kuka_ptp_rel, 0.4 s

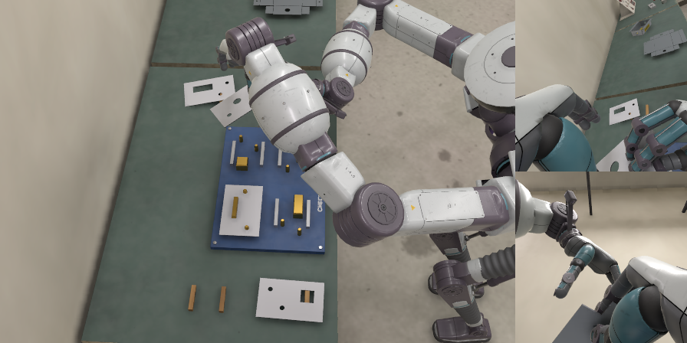R joints 119 49 -84 127 -36 -63 127, 773 -29 1177, 86 51 -6, 23 -27 94, 0, tips 22 48 152, 30 65 154, 7 67 153. L joints 147 25 -77 74 106 -80 -4, 813 -19 1239, 0 1 -100, -52 86 1, 119, tips 21 13 152, 30 -130 154, 6 -130 155. Torso joints 282. Base. Camera 652 1089 2342, 7 -60 -80, -100 -7 -4

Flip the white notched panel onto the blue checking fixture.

R: PTP_REL {A1 -2.25, A2 0.33, A3 8.14, A4 1.52, A5 23.23, A6 0.56, A7 19.13}
L: PTP_REL {A1 3.73, A2 1.80, A3 -3.26, A4 5.04, A5 -5.75, A6 0.67, A7 16.31}
